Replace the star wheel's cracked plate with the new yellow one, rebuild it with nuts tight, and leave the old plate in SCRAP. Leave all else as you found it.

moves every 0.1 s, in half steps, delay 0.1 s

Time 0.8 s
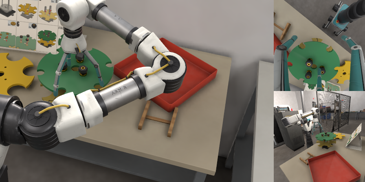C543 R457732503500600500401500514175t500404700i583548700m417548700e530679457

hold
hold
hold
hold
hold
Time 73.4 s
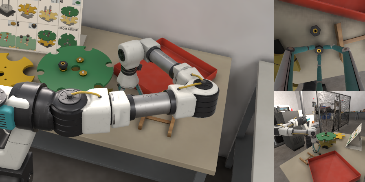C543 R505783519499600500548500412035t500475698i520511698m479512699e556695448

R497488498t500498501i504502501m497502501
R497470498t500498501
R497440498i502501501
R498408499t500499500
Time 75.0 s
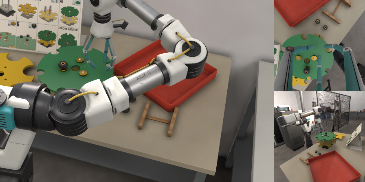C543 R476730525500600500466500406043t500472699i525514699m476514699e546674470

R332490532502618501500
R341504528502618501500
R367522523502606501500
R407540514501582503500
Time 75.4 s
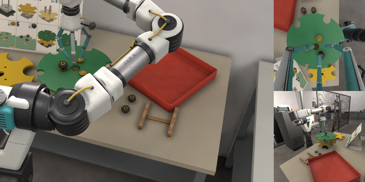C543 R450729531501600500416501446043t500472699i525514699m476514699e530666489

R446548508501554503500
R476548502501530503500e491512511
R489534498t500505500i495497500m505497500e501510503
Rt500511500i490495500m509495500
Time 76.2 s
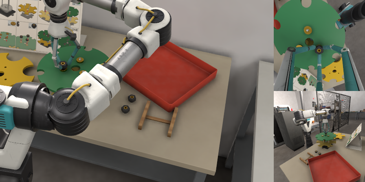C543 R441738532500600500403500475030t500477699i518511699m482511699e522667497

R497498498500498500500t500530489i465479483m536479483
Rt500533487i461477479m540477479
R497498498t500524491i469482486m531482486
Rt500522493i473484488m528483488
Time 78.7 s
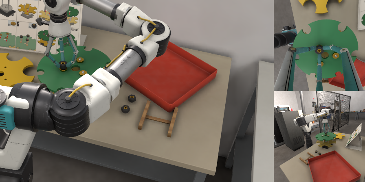C543 R441738533500600500568500574025t500481698i515510699m484510699e521680500

R497498498500342500500e503514499
R497498498500340500500
R497498498500340500500
R497498498500348500500t500521493i473484488m527484488
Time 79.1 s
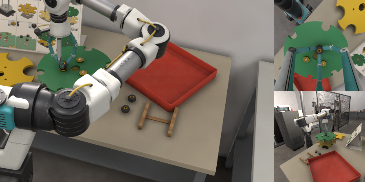C543 R441738533500600500475500597025t500481698i515510699m484510699e521683501

R497498498500382500500t500507498i490494497m510494497
R497498498500424500500t500499500i501500500m500501500
R497498498498460499500t500499500i501500500m500501500
Rt500499500i502501500m500501500
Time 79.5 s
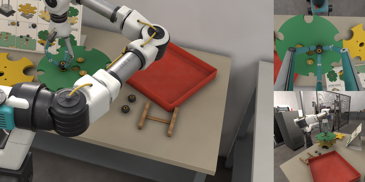C543 R441738532500600500426500567027t500480698i516511699m482510699e521685501

Rt500499500i502501500m499501500
Rt500495500i506503500m496504500
Rt500493500i506502500m494504500
Rt500495501i505502500m496503500
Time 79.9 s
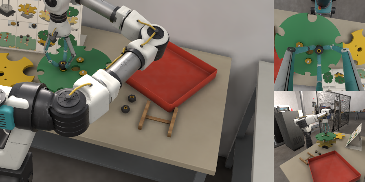C543 R441738532500600499421500561034t500477698i519513699m480512699e521685501

R498498499503506499500m498501500
R498498499501546498500e505492496
R499498497501594498500
R498498496500632500500
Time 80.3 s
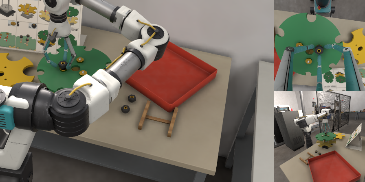C543 R441738532500600500424500566044t500472699i524514699m476515699e521685501

R497498498500650500500
R497498498500656500500e506488494
R498496499500660500500
R498496499501662498500
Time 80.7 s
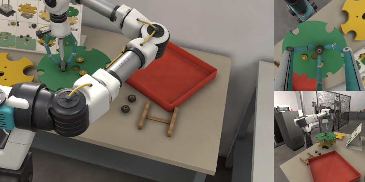C543 R441738532500600499491501600044t500472699i524514699m476515699e521683501

R498498499498662499500
R498498499498662499500e507484492
R498498499500660500500
R498498499501660498500
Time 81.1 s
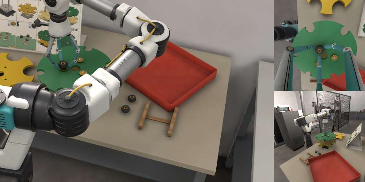C543 R441738532500600499573501569044t500472699i524514699m476515699e521680500

R498498499501660498500
R498498499499662497500
R498498499500662500500e505482491
R497498498500662500500
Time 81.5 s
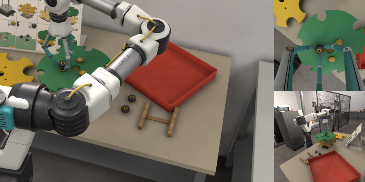C543 R441738533500600499599500487044t500472699i524514699m476515699e522678499

R498498496500662500500
R497498498500662500500
R498498499499662497500
R499498497499660497500
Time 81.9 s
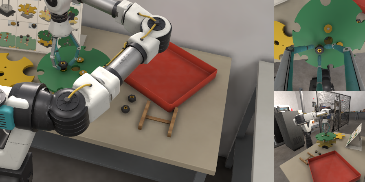C543 R441738533499600499551500414044t500472699i524515699m476515699e522675498

R498496499498660499500e505474491
R497498498500660500500
R498498499500662500500t500502500i499499500m501499500
R498498499501662498500t500508500i494496500m506496500
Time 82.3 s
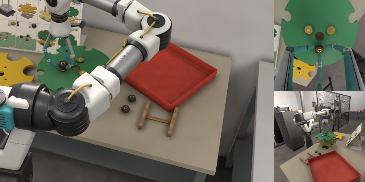C543 R441738533499600499465499406044t500472699i524515699m476515699e522671497

R499498497498658499500t500502500i500499500m501499500
R498498496498626499500t500505498i493496498m507496498
R497498498500580500500t500502500i499500500m501499500
R498498499500500500500t500504501i497499501m503498501
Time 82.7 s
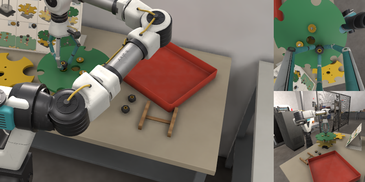C543 R441738533499600500406499465035t500477699i521512699m479512699e522668496

R498496499500428500500t500502501i502501501m502499501e502510501
R498498499500376500500t500499500m504498500
R497498498500352500500t500505498i495496498m506497498
R497498498502342501500t500512496i485491495m514493495
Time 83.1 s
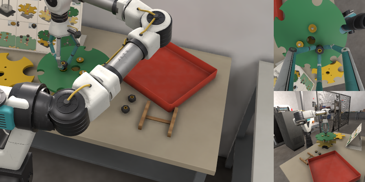C543 R441738533499600500415499448031t500479700i520512699m481510700e522668497

R498498496502340501500t500518494i478487492m522491492e506522501
R498498496502340501500t500514496i484490495m518493494
R498498496500340500500
R498498496500338500500t500515496i482488494m521492493
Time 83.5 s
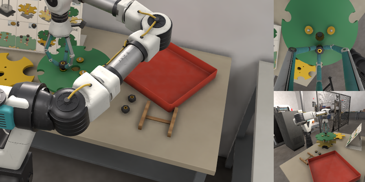C543 R441738533499600499486499401028t500481699i518511699m482509699e523672497

R499498497500338500500t500517495i480487493m523491492
R499496497500338500500t500519494i477486491m525489490e502522504
R499498497500338500500
R499498497502338501500
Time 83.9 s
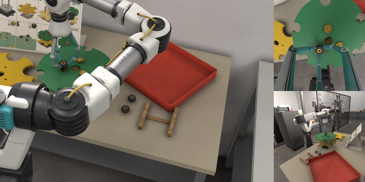C543 R441738533499600499569499427027t500481699i518510699m482509699e522676499

R499496497502340501500e502514501
R499496497500340500500
R500496500500340500500
R500498500500338500500
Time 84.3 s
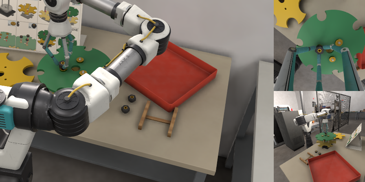C543 R441738532500600499600500508027t500481699i518510699m483509699e522678500

R500498500499338502500
R498498499499338502500e502514501
R498496499500340500500
R498496499502340501500
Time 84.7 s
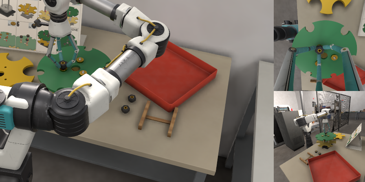C543 R441738532500600499556501583027t500481699i518510699m483509699e521681500

R498496499502338501500
R497498501500338500500
R497496501500342500500t500515495i481489493m520492493e499512502
R497498501500376500500t500506499i493496498m507497498
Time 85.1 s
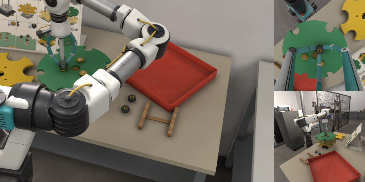C543 R441738532500600500470500595027t500481699i518510699m483509699e521683501

R498498499500416500500t500499500i500501500m499500500
R497498498500454500500t500499500i501501500
Rt500499500i501501500m499501500
Rt500498500i502500500m499502500
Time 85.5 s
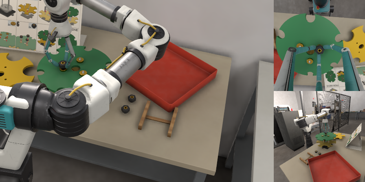C543 R441738533500600500424500564031t500479699i520512699m481509699e521684501

Rt500495500i504502500m496504500
Rt500494500i504502500m495504500
hold
R498498499500522500500
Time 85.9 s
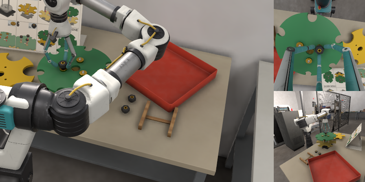C543 R441738533500600500421500562040t500473699i524513699m477512699e521685501

R498498499500566500500
R498498499500610500500
R497496498501638498500e502486497
R497498498499650497500
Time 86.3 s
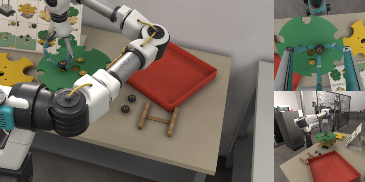C543 R441738533500600500442500581044t500472699i525514699m475514699e521684501

R497498498498654499500
R497498498500656500500
R498498499500656500500e507486492
R498498499501656498500
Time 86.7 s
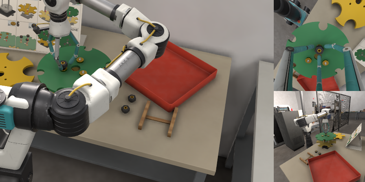C543 R441738533500600499522501598044t500472699i525514699m475514699e521682501

R498498499501656498500
R498496499501656498500
R498498499500656500500e508484491
R498498496500656500500
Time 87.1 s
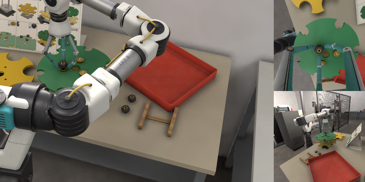C543 R441738533500600499589500546044t500472699i525514699m475514699e521679500

R498498496500656500500
R497498498500656500500
R498498499498656499500
R498498499498656499500e504484493
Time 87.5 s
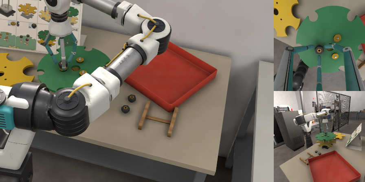C543 R441738533499600499593500462044t500472699i525514699m475514699e522677499

R498498499499656497500
R497496498501656498500
R498498496501656498500
R498496496500656500500e505478491
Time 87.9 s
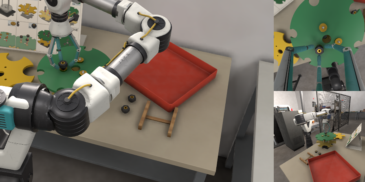C543 R441738533499600499531499405044t500472699i525514699m475514699e522674498

R498498496498656499500
R498498499498656499500
R498498499498656499500
R497498498501656498500t500504500i496498500m504498500
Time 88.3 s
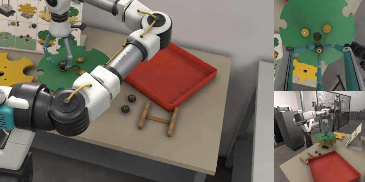C543 R441738532499600499448499415044t500472699i525514699m475514699e522670497

R497498498501656498500t500510500i491495500m509496500e501474491
R497498498501638498500t500502499i496498499m504499499
R497498498500602500500t500508498i489494497m511494497
R498498499500540500500t500514495i481490493m518489493
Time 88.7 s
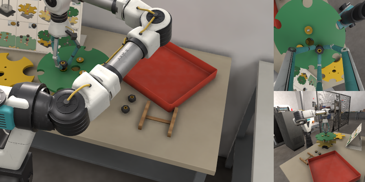C543 R441738533500600500400500491031t500477699i519511699m481511699e522666496

R498498499500462500500t500518494i477487491m522487491
R498498499500400500500t500516495m521486492
R498498499500362500500m521487492
R498496499500346500500e507526504
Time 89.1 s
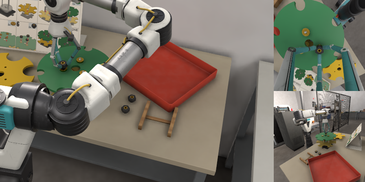C543 R441738533500600500402500481026t500481698i517510698m483510698e522667496

R498498499500342500500m522488492
R498496499500340500500
R498498499500338500500e505524503
R497498498502338501500
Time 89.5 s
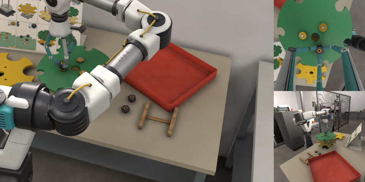C543 R441738533499600499450499413026t500481698i516510698m483510698e522671497

R497498498502338501500
R497496498500338500500e502522504
R497498498500340500500
R497498498500340500500m523489491
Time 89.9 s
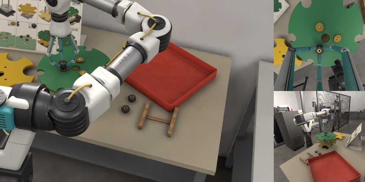C543 R441738533499600499537500407026t500481698i516510698m483510698e522675498

R497498498500340500500e503518502
R498496499499338502500
R498498499500338500500
R499498497501338503500
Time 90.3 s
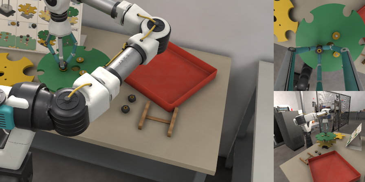C543 R441738533500600499596500471026t500481698i516510698m483510698e522677499

R499496497502338501500e505514499
R499498497502338501500
R498498499500338500500
R498498499500340500500
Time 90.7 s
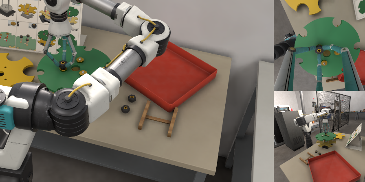C543 R441738533500600499582500557026t500481698i517509698m484510698e522680500

R498496499500340500500
R498496499500340500500e502516501
R498498499500338500500
R498498499500356500500t500509498i488493496m513494496
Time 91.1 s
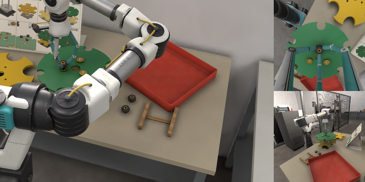C543 R441738533501600500497500600026t500481698i517509698m484510698e521683501

R498498499500394500500t500501500i499499500m501499500
R498498499500436500500t500499500i501500500m499500500
R498498499500468500500t500499500i501501500m499501500
Rt500498500i501501500m499501500
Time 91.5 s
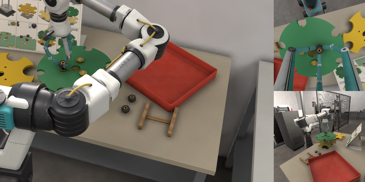C543 R441738533500600500445500584029t500479698i518510699m482510699e521684501

Rt500498500i502501500m498502500
Rt500497500i503501500m497502500
Rm497502500
R498498496500506500500t500497500i503502500m497502500
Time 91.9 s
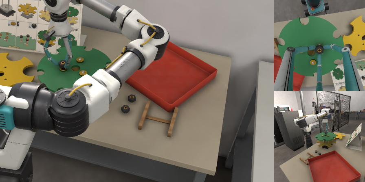C543 R441738533500600500440500580034t500476698i521511699m480512698e521684501

R498498496500544500500t500497501m497501501e502492497
R497498498500592500500
R497498498500632500500i501501501m498501501
R497498498498650499500t500499500
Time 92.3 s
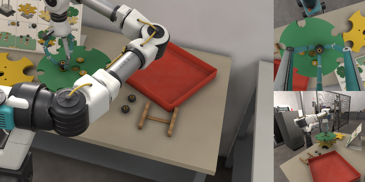C543 R441738533500600500457500590042t500473699i524513699m476514699e521683501

R498498499498658499500e506488494
R498496499501660498500
R498496499501660498500
R497498498501660498500
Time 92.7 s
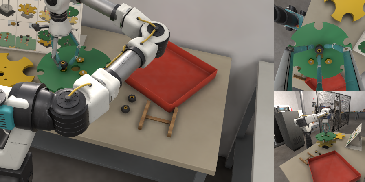C543 R441738533500600499540501592044t500472699i524514700m476514700e521681500

R497498498500662500500e507486492
R497498498500662500500
R498498499500662500500
R498498499498660499500e508484491
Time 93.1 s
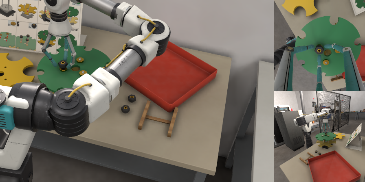C543 R441738533500600499597500526044t500472699i524514700m476514700e522679500

R498498499498660499500
R497498498499660497500
R498498496499662497500
R498498496501662498500e505482491
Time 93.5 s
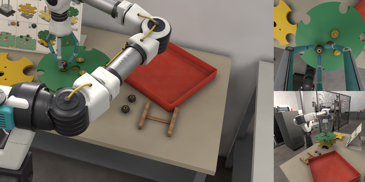C543 R441738533499600498574499432044t500472699i524514700m476514700e522676499

R498498499501660498500
R498498499501660498500
R498498499500660500500e505478491
R497498498500662500500
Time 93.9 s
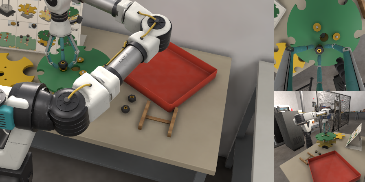C543 R441738533499600499505499400044t500472699i524514700m476514700e522673498

R498498496500662500500
R498498496498662499500t500502500i498499500m502499500
R497498498498660499500t500507500i493496500m507496500e500478493
R498498499498656499500t500502500i498499499m501499499
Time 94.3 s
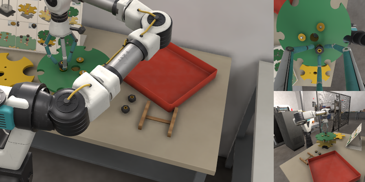C543 R441738533499600500425499434043t500472699i524514700m476514700e522669497

R497496498501624498500t500505499i492496498m508495498
R498496499501580498500t500501500i498499500m502499500
R497498498500502500500t500504501i497498501m503498501
R498498499500428500500t500503501i502501501m498501501
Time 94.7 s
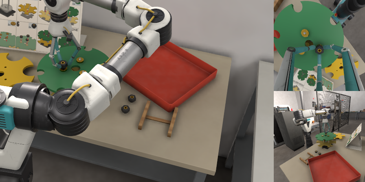C543 R441737533500600500400500501030t500478699i519510699m482511699e522666496

R498498499500376500500t500504500e505522503
R498498499500352500500t500506498i491495497m509495497
R497498498502342501500t500512496i482490494m518490494
R497498498499340502500t500518493i474485490m526485490
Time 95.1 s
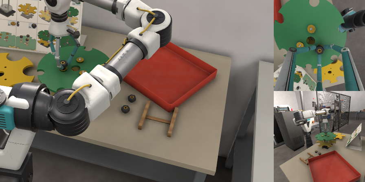C543 R441738533500600500412500452030t500480700i519511700m481511700e522668497

R497498498500340500500t500516494i477487491m523488491e505524503
R497496498500340500500t500514495i481488492m520489492
R497496498502338501500t500513496i482489493m519490493
R497496498502338501500t500512496i484490494m518491494e503520502
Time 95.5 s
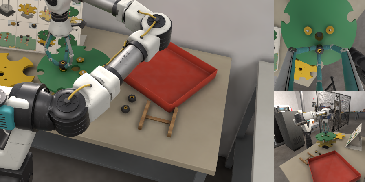C543 R441738533499600499482499402027t500481699i517510699m482509699e522672498

R497496498502338501500t500513496i482490493m519491493
R497496498500338500500
R497496498500338500500t500512496i483490494m518491494
R498496499500338500500
